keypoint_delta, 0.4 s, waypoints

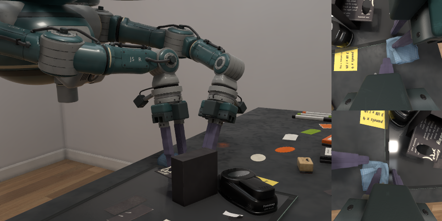R 17 280 784, 11 98 -18, -66 -6 -75, 31. L 83 284 813, -29 90 -32, -74 0 67, 0. Camera 300, -1 20 98, 100 3 0

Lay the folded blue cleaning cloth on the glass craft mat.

R500501500489498487510501511 L500501500500500500500500500
